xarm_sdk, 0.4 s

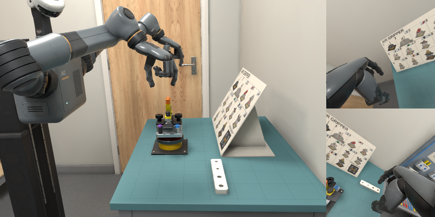R 501 -174 303, 3 1 -100, 98 -17 3, 32, tips 17 13 124, 26 79 125, 6 44 75, -13 40 67. L 513 294 303, 0 0 -100, -94 -34 0, 31, tips 17 -14 123, 27 -80 125, 6 -44 75, -13 -40 67. Base. Camera 584 -1019 467, -10 95 -28, 99 8 -6
right.set_servo_cartesian([501.1, -173.8, 303.3, 178.4, -1.0, 80.0])
right.set_gripper_position(282)
right.move_thumb(17.0, 13.1, 123.5)
right.move_index(26.5, 79.1, 124.8)
right.move_middle(5.6, 43.7, 74.9)
right.move_ring(-13.1, 40.4, 66.8)
left.set_servo_cartesian([513.2, 294.3, 302.9, -179.7, 0.0, -70.3])
left.set_gripper_position(279)
left.move_thumb(16.6, -13.6, 123.4)
left.move_index(26.5, -79.6, 125.3)
left.move_middle(5.6, -43.6, 74.7)
left.move_ring(-13.1, -40.4, 66.6)
base.move(0.0, 0.0, 0.0)

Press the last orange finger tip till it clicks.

finish()
